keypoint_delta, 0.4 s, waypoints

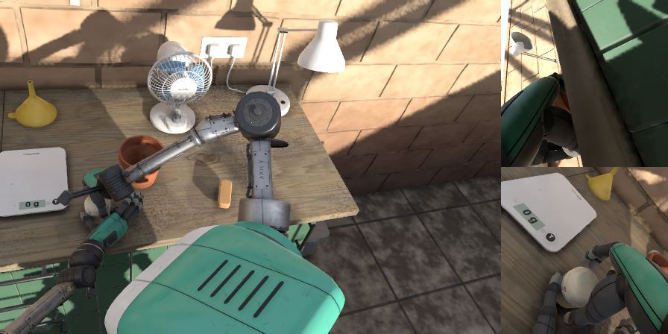R -197 922 656, 0 100 0, -53 0 85, 84, tips 15 -3 124, 24 96 126, 6 96 126, -10 41 65, -21 40 58. L -179 953 660, -44 20 88, -88 10 -46, 96, tips 13 7 124, 22 -65 125, 4 -142 112, -16 -136 106, -36 -119 90. Camera 974, 16 72 67, 98 -22 0

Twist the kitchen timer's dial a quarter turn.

R500484500503501497498501505t500499500i500500500m500500500r500499501l500500501 L500500500514498507486501493t500490502i499510497m500500500r500500500l500500500
